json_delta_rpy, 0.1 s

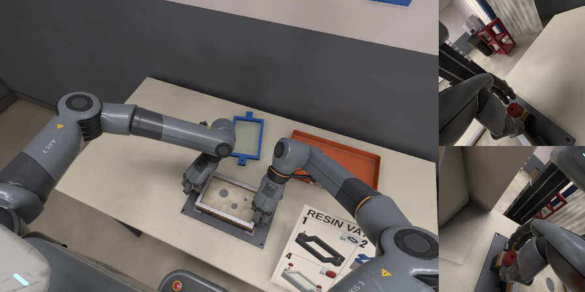R 440 -177 941, 0 0 -100, -97 23 0, 46, tips 17 15 123, 26 78 125, 6 78 124, -13 40 67. L 447 64 942, 0 0 -100, 92 -40 0, 46, tips 17 -15 123, 26 -78 125, 6 -78 124, -13 -40 66. Base. Camera 156 -163 1699, 50 24 -83, 39 -92 -3

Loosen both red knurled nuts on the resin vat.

{"left": {"position": {"x": 0.5, "y": 0.9, "z": 0.1}}}
